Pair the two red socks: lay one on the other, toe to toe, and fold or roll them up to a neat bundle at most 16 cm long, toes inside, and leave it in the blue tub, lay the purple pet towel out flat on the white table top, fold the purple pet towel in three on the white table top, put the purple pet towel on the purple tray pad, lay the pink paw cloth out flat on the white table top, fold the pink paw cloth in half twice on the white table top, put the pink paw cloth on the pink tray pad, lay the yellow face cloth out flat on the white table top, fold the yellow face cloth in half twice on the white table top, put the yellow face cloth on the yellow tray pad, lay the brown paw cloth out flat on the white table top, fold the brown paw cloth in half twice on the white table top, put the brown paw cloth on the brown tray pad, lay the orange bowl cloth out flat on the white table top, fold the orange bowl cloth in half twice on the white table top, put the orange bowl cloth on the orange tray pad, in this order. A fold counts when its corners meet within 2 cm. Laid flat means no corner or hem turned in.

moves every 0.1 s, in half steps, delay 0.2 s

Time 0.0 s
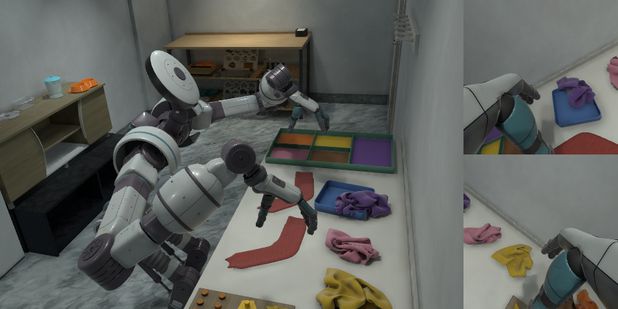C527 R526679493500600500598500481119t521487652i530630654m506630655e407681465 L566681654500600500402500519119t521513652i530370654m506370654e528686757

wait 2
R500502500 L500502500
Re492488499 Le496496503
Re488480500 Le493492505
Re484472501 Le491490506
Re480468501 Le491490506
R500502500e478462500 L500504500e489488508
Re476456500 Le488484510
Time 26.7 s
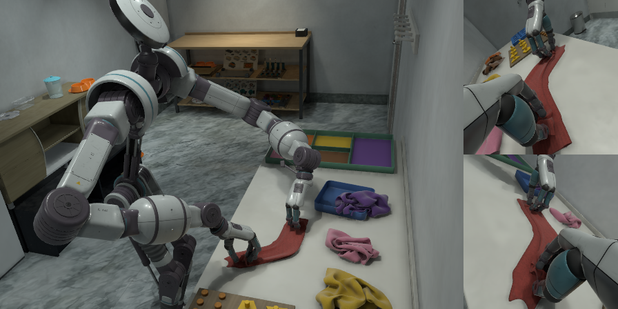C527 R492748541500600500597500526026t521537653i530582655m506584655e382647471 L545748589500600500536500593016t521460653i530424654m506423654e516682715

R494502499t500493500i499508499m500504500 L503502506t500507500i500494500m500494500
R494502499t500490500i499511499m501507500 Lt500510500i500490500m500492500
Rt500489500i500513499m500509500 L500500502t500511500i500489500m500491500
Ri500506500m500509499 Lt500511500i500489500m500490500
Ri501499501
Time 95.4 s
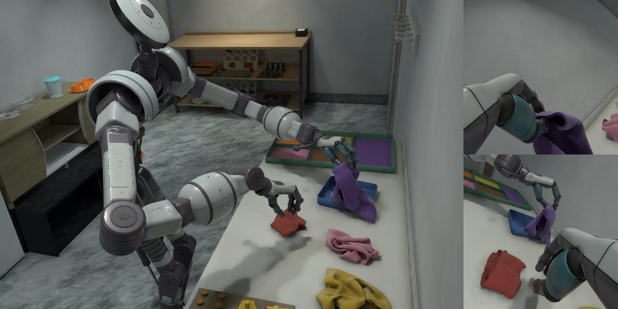C527 R536722569517598508589481542016t522541652i529576654m506578654e417665478 L601705614545563436464578552002t527451652i530427655m505431653e499682751

R551516558505494491500t500503500i500498500m500496500 L510500498494532499500t499473488m501508496e532472476
R556516563505494491500t500503499i500497499m500499500 L512498498496532499500
R558516565503496491500t501512497i500492498m500497499 L510500498496530501500
R558518567503496493500t500500501i500498500m500498500 L510500496496530501500
R561516569505494491500t499500501i500499501m500496500 L510500498496530499500
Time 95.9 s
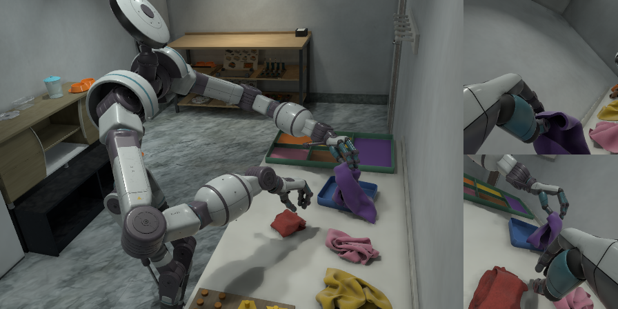C527 R550726585523596513585474546011t522543652i529573654m506576654e433678489 L603704613525559423482581556002t527451652i529427655m506431653e510672745

R560514567505494491500t499495502i500503501m500500501 L510498498494530499500
R556518563505496491500t500505499i500496499m500498500 L510502498496528499500
R555516561503496493500t500500501i500499500m500499500 L508500497496524499500
R555514561503496493500t500501500i501500500m500499500 L506500497498518500500
R560512563t501506498i500497499m500497499 L504500499498512500500
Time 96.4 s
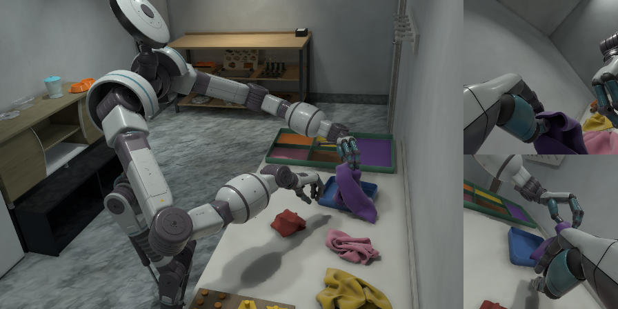C527 R565730602528594518581467549005t521546653i529570654m506573654e447687502 L604704613504555416498584555001t528451652i529427655m506432653e517670732

R560514565502498498500t500501500i500500501m500499500 L504498501500510500500
R560514565502498498500t500503501i500497501m500496501e562506554 L502500500500510500500
R555516559501498496500i500498501m500496501e563490546 L502500500500510500500
R549522548501498496500t500503500i500495500m500495500 L502502500498508500500
R541524540t500504499i500496499m500498499 L502498498498508500500
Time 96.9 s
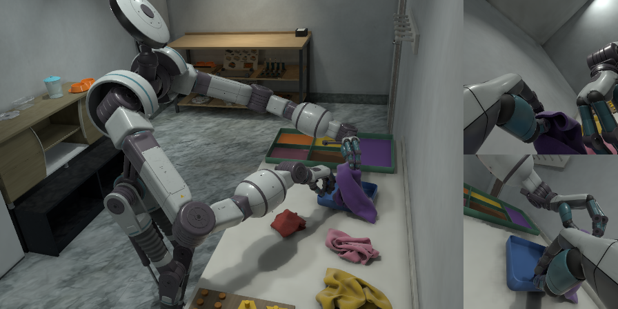C527 R581734619530593520578464551000t522548653i530568655m506570655e464690517 L605704613495554416504584553001t528451652i529427655m506432653e521668725

R529540529t501514496i500490497m500496498
R520550521t502524490i499484493m500493496
R512550512t504531486i499479490m500490495 L500500500
R507540507
R504524501i500478490m501493497
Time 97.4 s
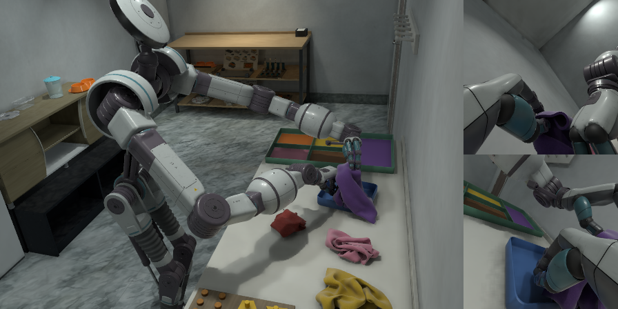C527 R590743628530593521578463551000t521554652i530565655m506563653e470692526 L605704613491553416506585553001t528451652i529427655m506432653e522668722

hold
R500500498
Rt505527488i500479491m501494497
Rt505526488
Rt504525489i499481491
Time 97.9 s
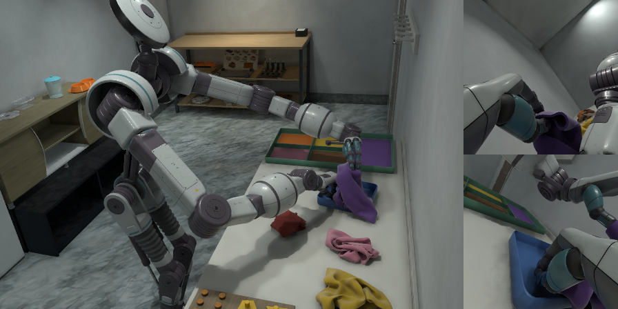C527 R591748628531593521577463551000t520554652i529565655m506562653e469694527 L605704612491553416506585553001t528451652i529427655m506432653e522668722

R500504500500498500500t503523490i496483492m500495498
Rm500495497
R500504498t504520491i494488494m500494497
R500504500i499485493
R500506500t507521490i500483492
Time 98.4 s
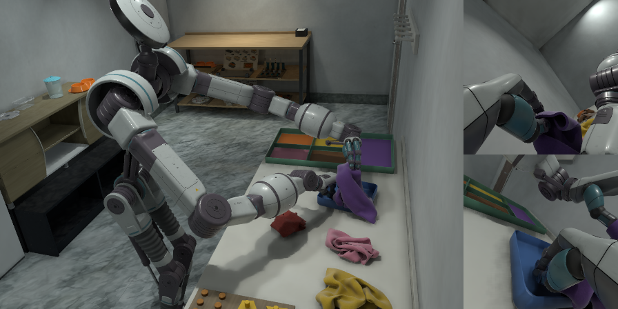C527 R590748629531593521577463552000t517557651i529563654m506564654e470693527 L605704612491553416505585553001t528451652i529427655m506432653e522668722

Rt507521491
R500502500t507522490m501492496
Rt508524489i501481492m501491496
Ri501482492
Rt508522490m501492496
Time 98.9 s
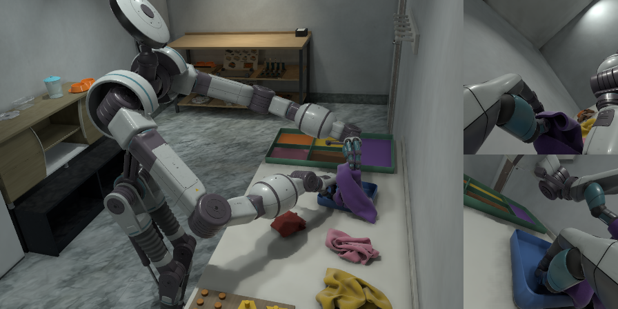C527 R591749628531593521577463552000t516557651i527563654m505565654e470693527 L605704612491553416506585553001t528451652i529427655m506432653e522668722

Rt507519492i499486493m501493497
hold
Rt505520491i496487493
Ri498485493m502492496
Rt507521491i498484493
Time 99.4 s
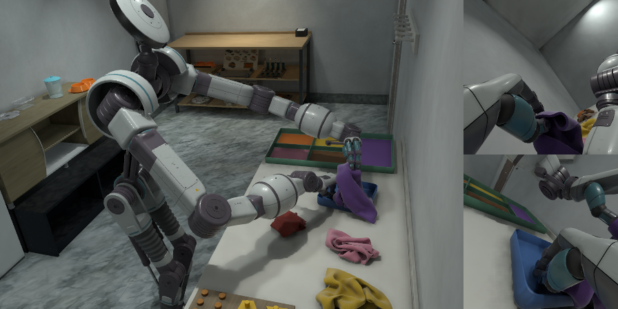C527 R590749628531593521577463552000t518558651i531562654m505564654e470693527 L605704612491553416505585553001t528451652i529427655m506432653e522668722

Rt507522490i498484492
hold
Rt507521491
Rt506521490i496485493
hold
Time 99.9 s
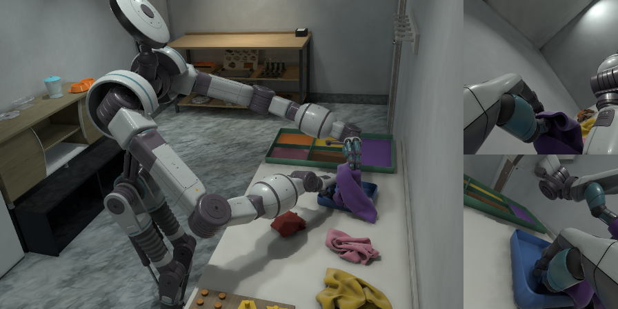C527 R590749628531593521577463552000t519559651i534560653m506565654e470693527 L605704612491553416506585553001t528451652i529427655m506432653e522668722

hold
Rt506520491
Rt506519491
Ri498484493
hold
Rt507520491
Ri501483492
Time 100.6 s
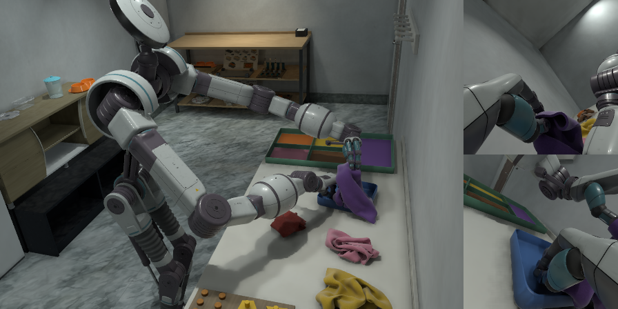C527 R590749628531593521577463552000t517558650i528563654m506566655e470693527 L605704612491553416506585553001t528451652i529427655m506432653e522668722

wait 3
R500502500t509521491 L500498500
R500504500 L500494498
L502490498
L500488498
L500486498
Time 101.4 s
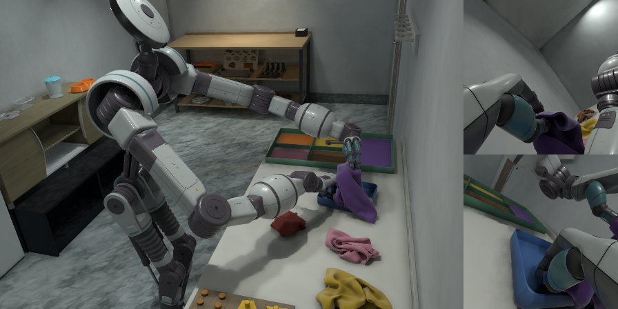C527 R590749628531593521577463552000t516558650i527563654m506566655e470693527 L605703612491553416506585553001t528451652i529427655m506432653e522668722

L500486498
L500484498
L498484498
Rt509521491 L500484498
L500484498
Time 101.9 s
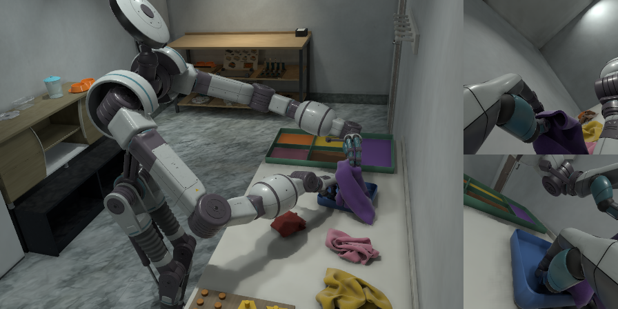C527 R590749628531593521577463552000t516558650i527563654m506566655e470694527 L605699612491553416505585553001t528451652i529427655m506432653e522666724

L499484496
L498484498
L498484498
L498484498
L497484496
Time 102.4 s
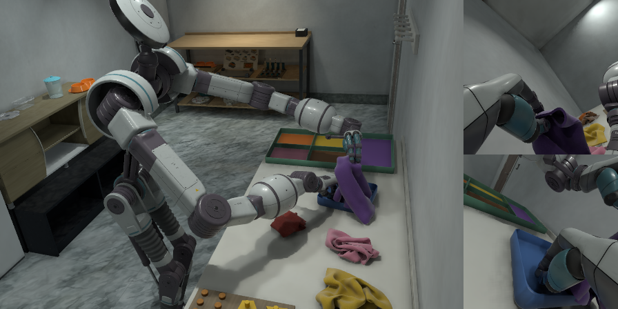C527 R590749628531593521577463552000t516558650i527563654m506566655e470694527 L604695611491553416506585553001t528451652i529427655m506432653e522664726

L498486498
L498486498
L498486500
L498488500
L498492500
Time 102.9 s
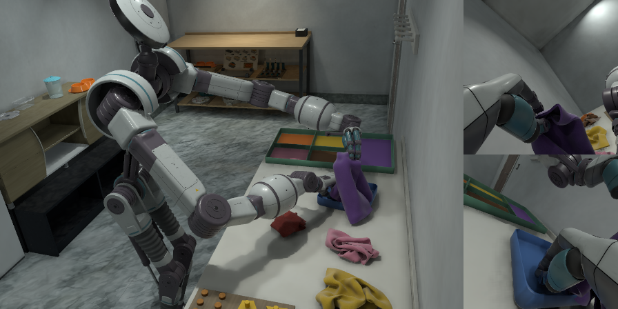C527 R590749628531593521577463552000t516558650i527563654m506566655e470694527 L603692610491553416506585553001t528451652i529427655m506432653e522663727

hold
hold
hold
hold
hold
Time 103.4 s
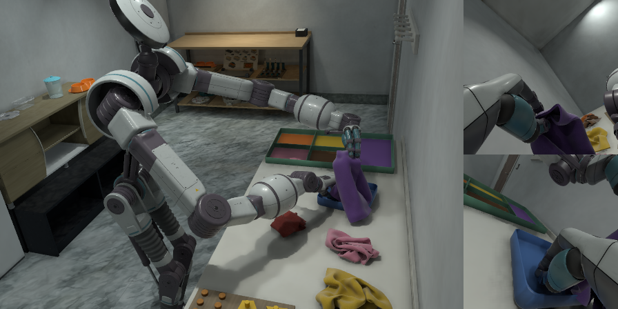C527 R590749628531593521577463552000t516558650i527563654m506566655e470694527 L603691610491553416506585553001t528451652i529427655m506432653e522663728

hold
hold
hold
hold
hold
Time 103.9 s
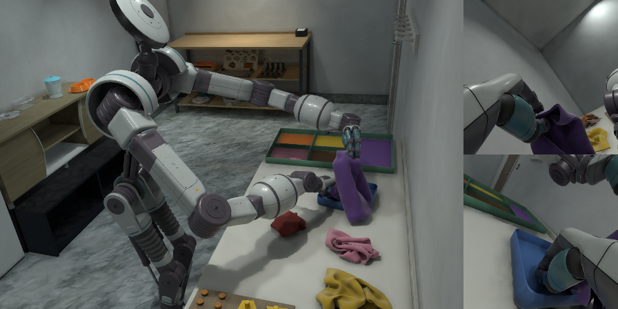C527 R590749628531593521577463552000t516558650i527563654m506566655e470694527 L603691610491553416506585553001t528451652i529427655m506432653e522663728

hold
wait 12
L500494500
L500490500
L500484498
L497480496
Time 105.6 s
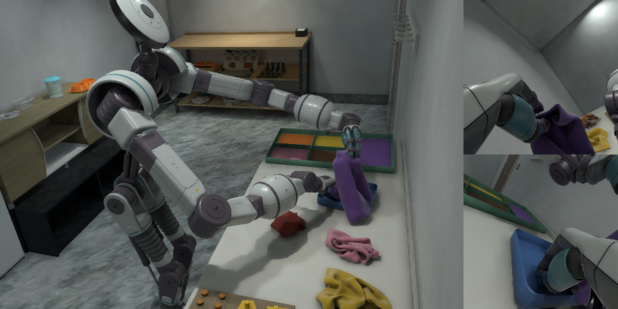C527 R590749628531593521577463552000t516558650i527563654m506566655e470694527 L603689610491553416506585553001t528451652i529427655m506432653e522662728

L498476498
L498474498
L498474498
L498474498
L498478500
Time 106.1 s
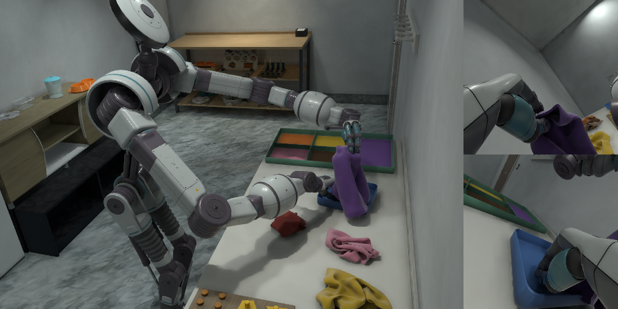C527 R590749628531593521577463552000t516558650i527563654m506566655e470694527 L602683610491553416506585553001t528451652i529427655m506432653e523660730

L498478498
L498482498
L500486498
hold
hold
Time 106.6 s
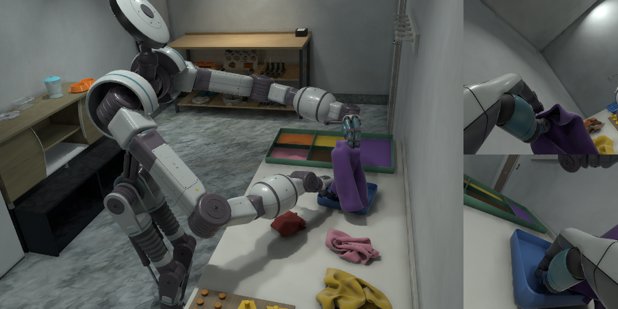C527 R590749628531593521577463552000t516558650i527563654m506566655e470694527 L602678609491553416506585553001t528451652i529427655m506432653e523657732

L500500500
hold
hold
L502494500
L502490500
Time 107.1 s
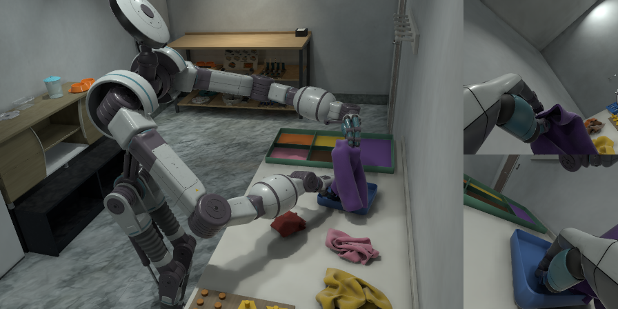C527 R590749628531593521577463552000t516558650i527563654m506566655e470694527 L602678609491553416506585553001t528451652i529427655m506432653e523657732

L500484500
L500482500
L500476500
L500474500
L500474502
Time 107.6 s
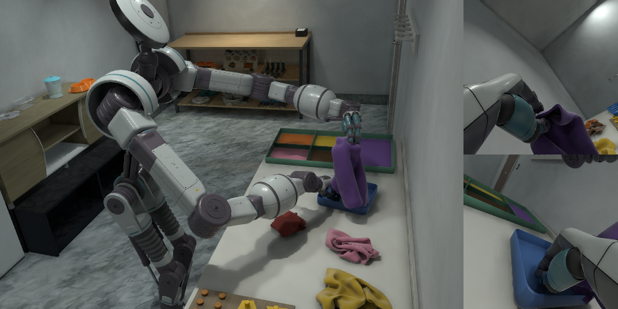C527 R590749628531593521577463552000t516558650i527563654m506566655e470694527 L602674609491553416506585553001t528451652i529427655m506432653e523655733

L500474502
L500476500
L500478500
L500484500
L500486500
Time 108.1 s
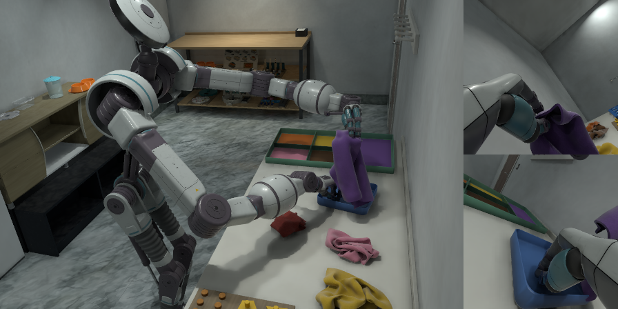C527 R590749628531593521577463552000t516558650i527563654m506566655e470694527 L602667609491553416506585553001t528451652i529427655m506432653e523652734

hold
hold
hold
L502500500
hold
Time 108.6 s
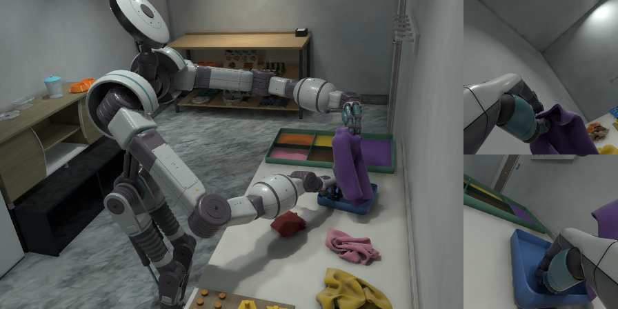C527 R590749628531593521577463552000t516558650i527563654m506566655e470694527 L602666609491553416506585553001t528451652i529427655m506432653e524652735

hold
hold
hold
hold
hold
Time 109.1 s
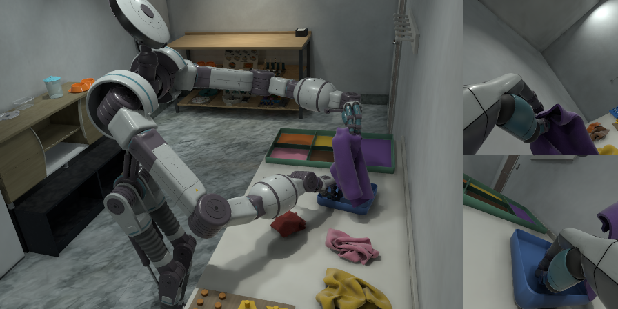C527 R590749628531593521577463552000t516558650i527563654m506566655e470694527 L602665609491553416506585553001t528451652i529427655m506432653e524652734

hold
hold
hold
hold
hold
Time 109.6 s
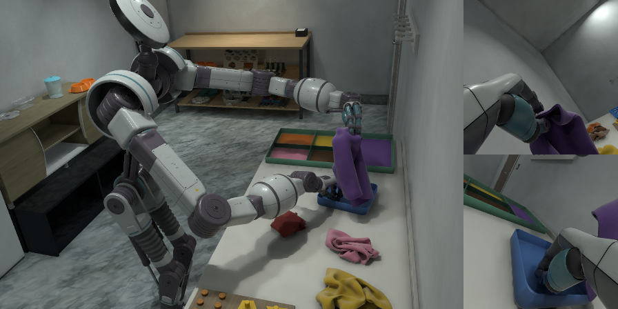C527 R590749628531593521577463552000t516558650i527563654m506566655e470694527 L602665609491553416506585553001t528451652i529427655m506432653e524652734

hold
hold
hold
hold
hold
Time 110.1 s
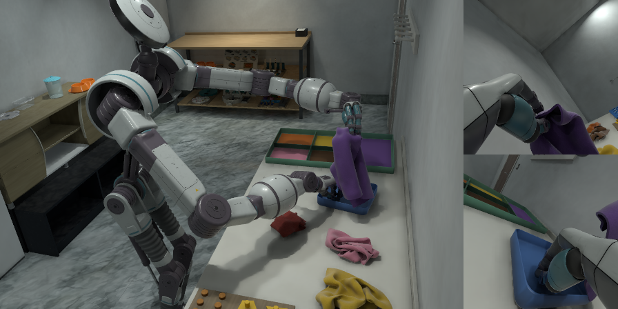C527 R590749628531593521577463552000t516558650i527563654m506566655e470694527 L602665609491553416506585553001t528451652i529427655m506432653e524652734

hold
hold
hold
hold
hold
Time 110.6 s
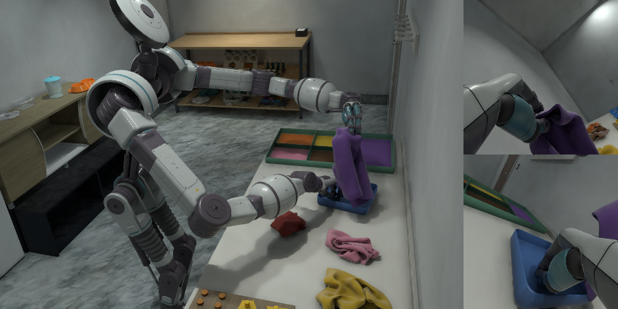C527 R590749628531593521577463552000t516558650i527563654m506566655e470694527 L602665609491553416506585553001t528451652i529427655m506432653e524652734

hold
hold
hold
hold
hold
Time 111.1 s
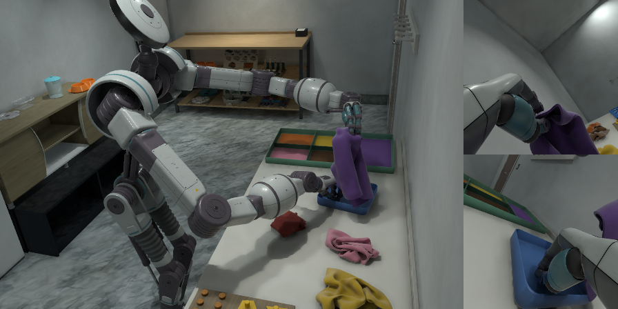C527 R590749628531593521577463552000t516558650i527563654m506566655e470694527 L602665609491553416506585553001t528451652i529427655m506432653e524652735

hold
hold
hold
hold
L500496500
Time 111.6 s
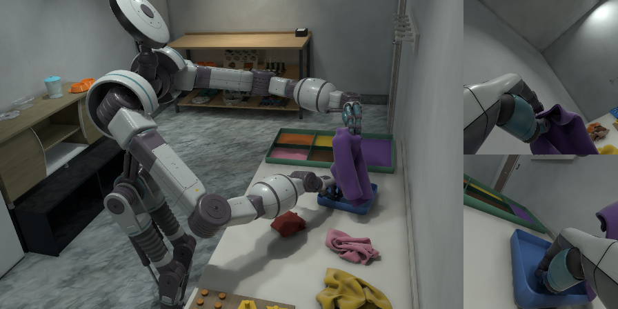C527 R590749628531593521577463552000t516558650i527563654m506566655e470694527 L602665609491553416506585553001t528451652i529427655m506432653e524652734

L500492498
L500486498
L499482496
L499478496
L499476496
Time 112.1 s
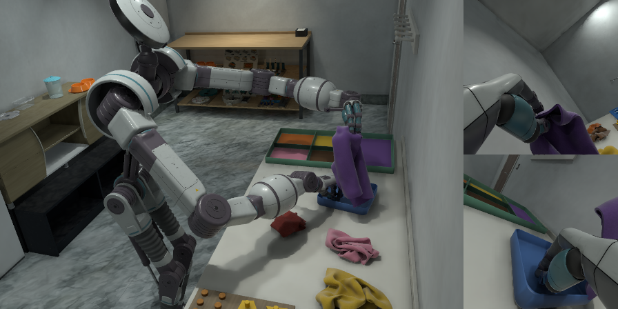C527 R590749628531593521577463552000t516558650i527563654m506566655e470694527 L602663609491553416505585553001t528451652i529427655m506432653e524650735

L500476498
L499478496
L499480496
L499480496
L500484498
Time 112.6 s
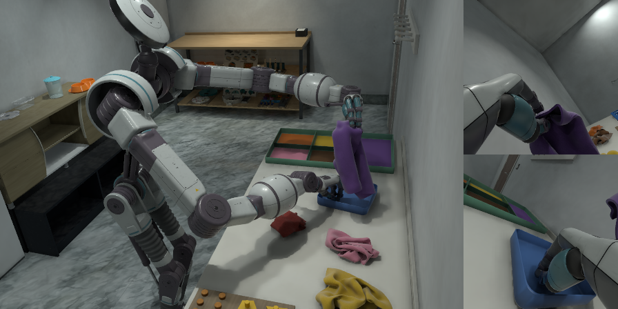C527 R590749628531593521577463552000t516558650i527563654m506566655e470694527 L601657608491553416505585553001t528451652i529427655m506432653e524648735

L500488498
hold
hold
hold
hold
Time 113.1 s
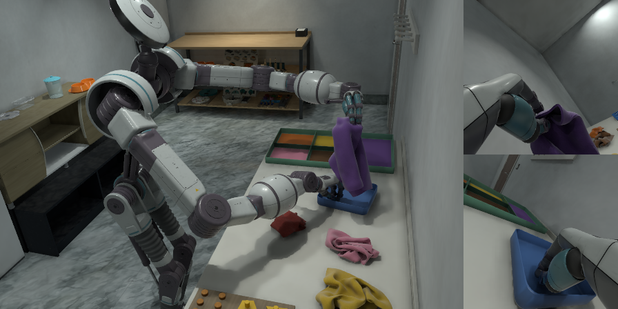C527 R590749628531593521577463552000t515558650i527563654m506566655e470694527 L601654607491553416506585553001t528451652i529427655m506432653e525646735

hold
L500496500
L500490500
L502484500e502484502
L502482502
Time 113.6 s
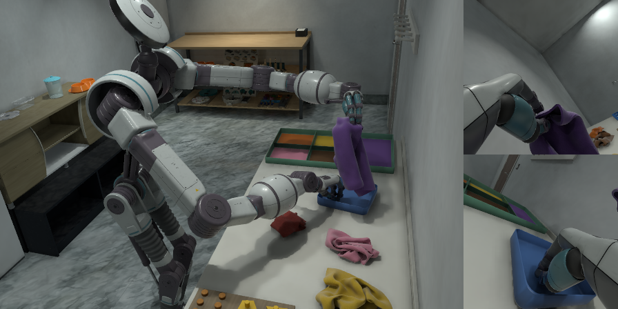C527 R590749628531593521577463552000t515558650i527563654m506566655e470694527 L601653607491553416506585553001t528451652i529427655m506432653e525646735

L500478502
L500478500
L500476500
L500478500
L500480500
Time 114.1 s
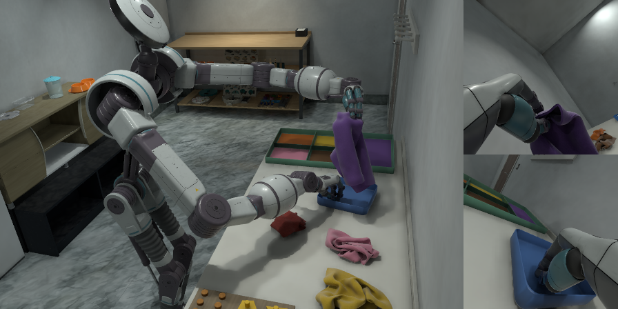C527 R590749628531593521577463552000t515558650i527563654m506566655e470693528 L601648607491553416506585553001t528451652i529427655m506432653e525642736

L500480500
L500484500
L502488500
hold
hold
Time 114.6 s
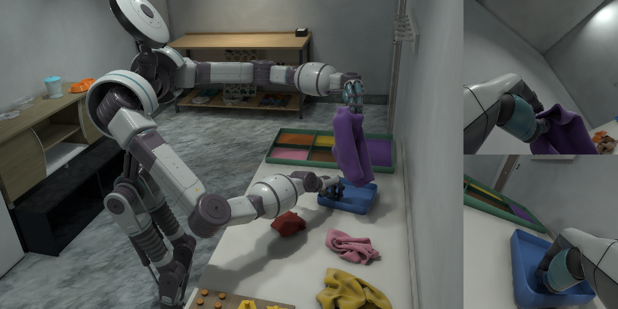C527 R590749628531593521577463552000t515558650i527563654m506566655e470693528 L601643607491553416506585553001t528451652i529427655m506432653e526640736

hold
hold
hold
hold
hold
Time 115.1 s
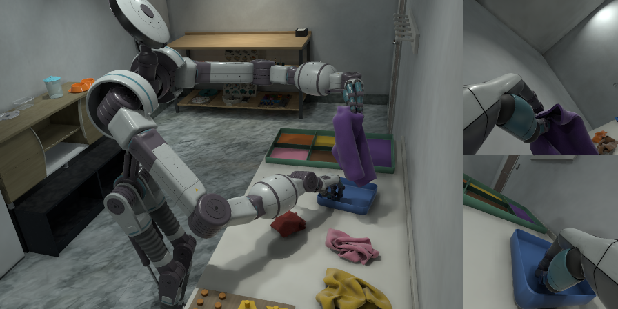C527 R590749628531593521577463552000t515558650i527563654m506566655e470693528 L601643607491553416506585553001t528451652i529427655m506432653e526640736

hold
hold
hold
hold
hold
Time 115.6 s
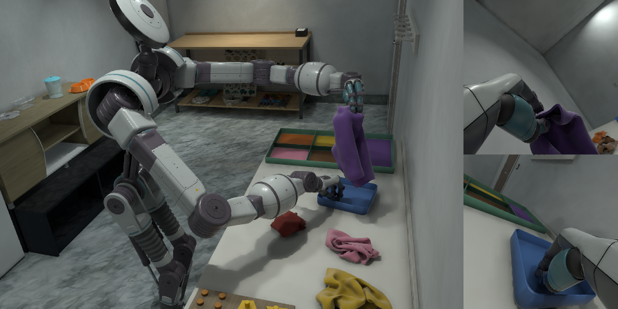C527 R590749628531593521577463552000t515558650i527563654m506566655e470693528 L601643607491553416506585553001t528451652i529427655m506432653e526640736

hold
hold
hold
hold
hold
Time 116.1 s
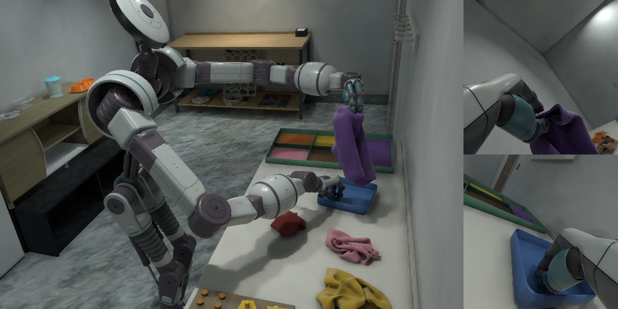C527 R590749628531593521577463552000t515558650i527563654m506566655e470693528 L601643607491553416506585553001t528451652i529427655m506432653e526640736

hold
hold
hold
hold
hold
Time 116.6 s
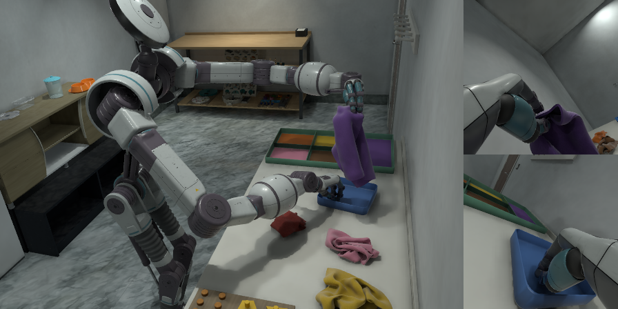C527 R590749628531593521577463552000t515558650i527563654m506566655e470693528 L601643607491553416506585553001t528451652i529427655m506432653e526640736

hold
hold
L498500513
R498502498 L496500525500498500500
R497502496 L496498537
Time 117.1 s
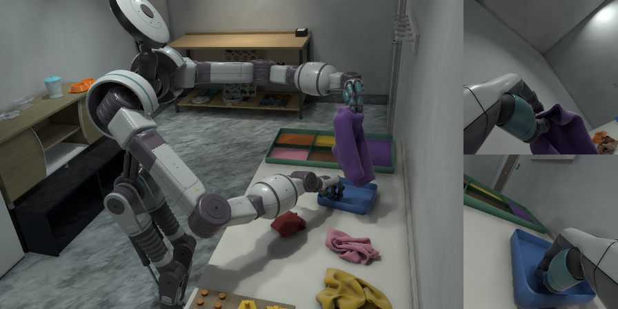C527 R590749628531593521577463552000t516558650i527563654m506567655e470693528 L601643608491553416506585553001t528451652i529427655m506432653e525640737

R497502494 L491498544500498500500
R497502492 L491500552500496500500
R497504492 L490500557500496500500
R497504492 L488500557500496500500
R495504493i502482492 L486500557500496500500
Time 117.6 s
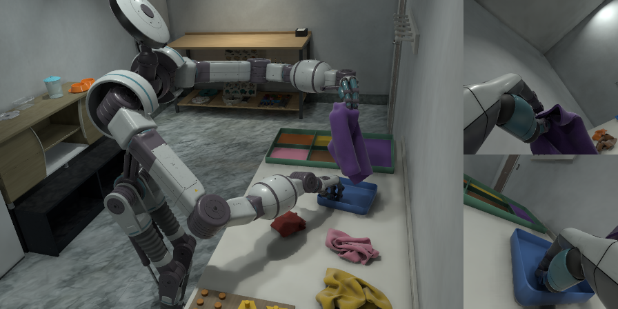C527 R590749627531593521577463552000t515558650i527563654m506567655e469693526 L599643620494553415504585553001t528451652i529427655m506432653e520640748

R495504493 L485502555500496500500
R495504493 L485500553498496500500
R497502492i502483492 L485500551498494500500
R497502492 L483502552500494500500
R497504492 L481502554500492500500
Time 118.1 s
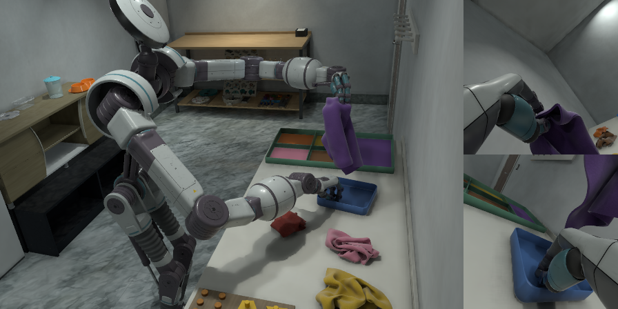C527 R589749626531593521577463552000t515558650i527563654m506567655e468693525 L595643634499553415501585553001t528451652i529427655m506432653e512640761

R495504493t509522490i502482492 L479502554498492500500
R495504493m501489494 L477500553498492500500
R495502493 L476500551498492500500
R497502492t507520491m501490495 L474500551498490500500
R497502492t507521490m501490495 L474500551498490500500
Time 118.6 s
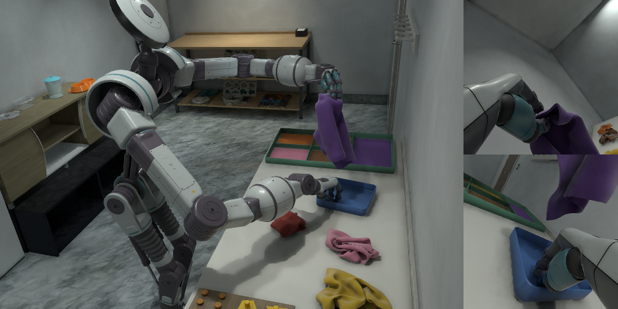C527 R588749624531593521577463552000t518559650i532561654m506566654e467693523 L590643648505552415497585552001t528451652i529427655m506432653e501640774

R497502492i497485493 L472500551498492500500
R495502493 L472502550500492500500
R495502493 L470502550500490500500
R497502492t505519491i494488494 L470500550498490498500
R497500492i494490494 L466502551498492498500
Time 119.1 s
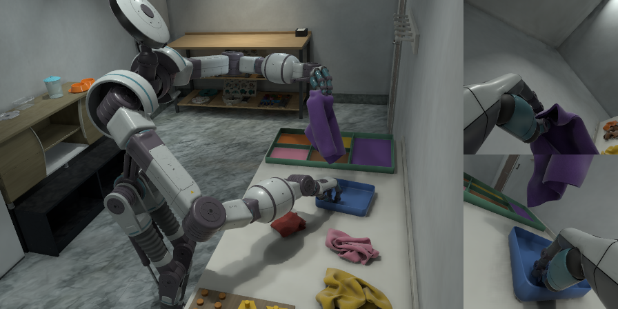C527 R586750622531593521577463552000t520561650i535557652m506566654e465692522 L583644662513552415492586551002t528451652i529427655m506432653e487638786

R497500494i496488494 L466504549498492500500
R495500495t508517493 L465502547498492500500
R495500495t507519491i498486493m501488494 L465504545498492500500
R497500492t505517492i495491495m501489495 L465502543498490500500
R497500494t505515493i495492496m501490495 L466502540500492500500
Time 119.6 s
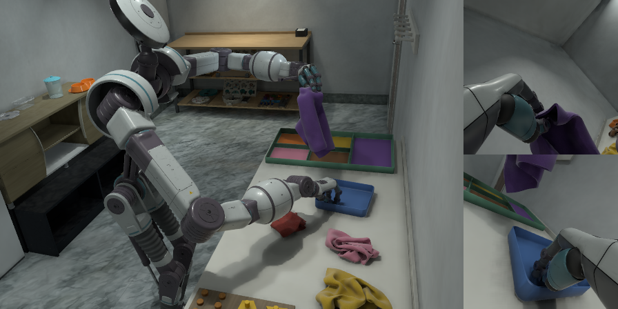C527 R585750620531593521577463552000t519562649i534557652m506567655e464692520 L574644675521550416489587549002t527451652i529427655m506432653e472635796

R497502494i498490495 L473502531500494500500
R497502496i498489495 L481500521
L490502512498498500500
hold
Rt507514494
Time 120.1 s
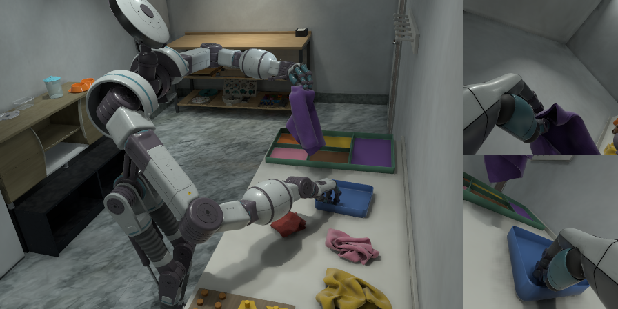C527 R585750619531593521577463552000t517562649i530558653m505567655e464692519 L568644682525550417486587548002t527451652i529427655m506431653e462630801

Ri499490495
Rt506509497i499493497m501491496
Rt506503499i499497498m501493497
Rt505500501i499499500m501495498
Rt505499501i499499500
